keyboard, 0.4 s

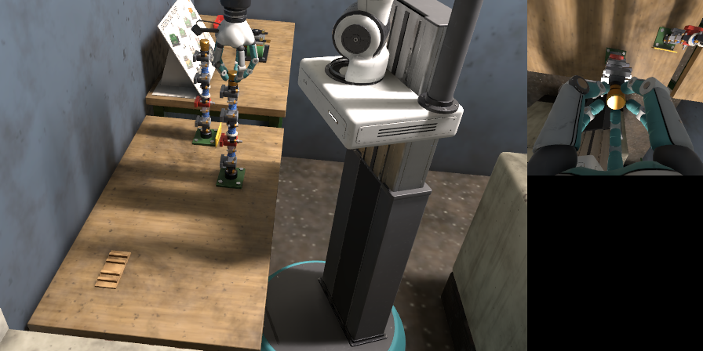R -49 575 1236, 0 100 0, 76 0 65, 37, tips 0 -27 146, 26 -8 146, 16 22 146, -15 22 146, -25 -8 146. Base. Camera 937, 3 60 80, 100 -6 0

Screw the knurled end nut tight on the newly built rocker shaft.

> r1 q46 z3 thumb 0 0 1
